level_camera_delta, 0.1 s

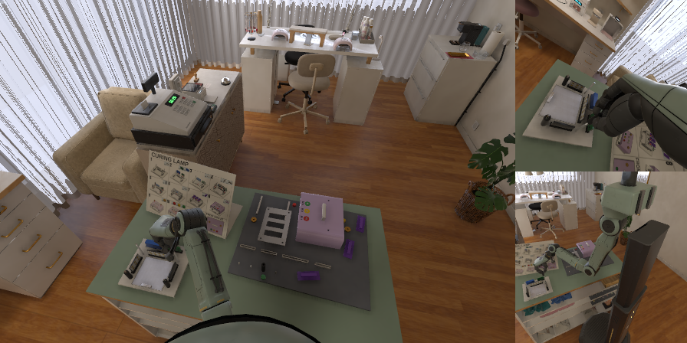R -317 830 437, -4 100 4, -89 -5 45, 5, tips 19 42 148, 31 64 149, 8 67 149, -13 52 67. Base. Camera 990, 0 72 70, 100 0 0

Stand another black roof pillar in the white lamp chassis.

R501503500500500500495t499511497i498495498m500494497r500500500 B500500500
